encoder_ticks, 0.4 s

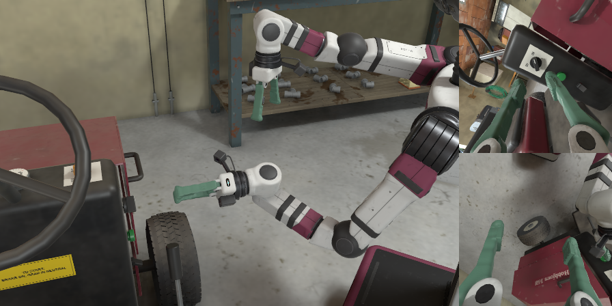R joints 104 -6 21 -156 115 -145, 496 95 806, 0 0 -100, 0 100 0, 100. L joints 19 12 89 -64 -52 -159, 564 407 703, 71 70 0, 48 -49 -73, 35. Torso joints 426. Camera 40 1122 1345, 41 -75 -52, -88 -48 -1
3232,1979,2287,269,3357,395,100,2270,2179,3055,1323,1452,242,35,426

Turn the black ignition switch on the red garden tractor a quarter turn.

done
